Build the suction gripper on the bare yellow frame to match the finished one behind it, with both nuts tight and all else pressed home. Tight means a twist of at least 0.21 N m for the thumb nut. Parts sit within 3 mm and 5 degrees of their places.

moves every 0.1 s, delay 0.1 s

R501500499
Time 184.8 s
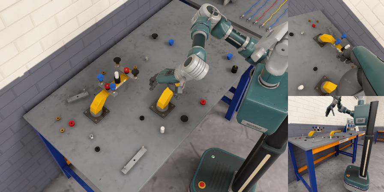C556 R517748424500600500411500546096t515488623i521606624m504606625r487607622l472604602e564709492

hold
Ri501500500r500489501l500498501
Ri502500500m501500500r500458494l502476507
Rm502500500r502437467l506446496
Rm502500500r503451448l507440468
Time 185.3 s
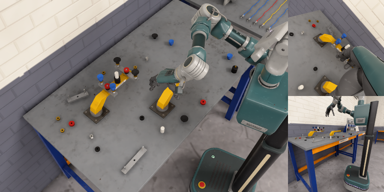C556 R517748424500600500411500546096t515488623i523605624m505606625r488560612l474575609e564709492

Ri501500500r502479458l505464455
Rl501490466
hold
Rr500500498l500502495
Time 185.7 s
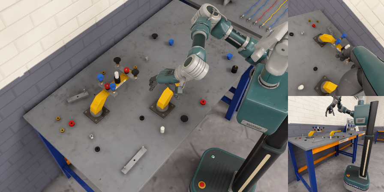C556 R517748424500600500411500546096t515488623i524605624m506606625r490539570l478538563e564709492

Rr500500498l500501497 B502503500
Rr500500498l501500498 B509509500
Rr500500498 B517519500
B526529500
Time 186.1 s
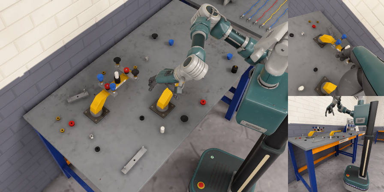C556 R513747423500600500411500546096t515488623i524605624m506606625r490539568l479539560e559709490

B533537500
Rr500501499 B539542500
B542546500
B544548500
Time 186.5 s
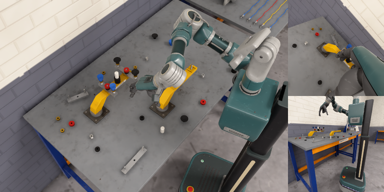C556 R494748415500600500411500546096t515488623i524605624m506606625r490540567l479539560e543709484

B544548500
B542546500
B537541500
B532535500
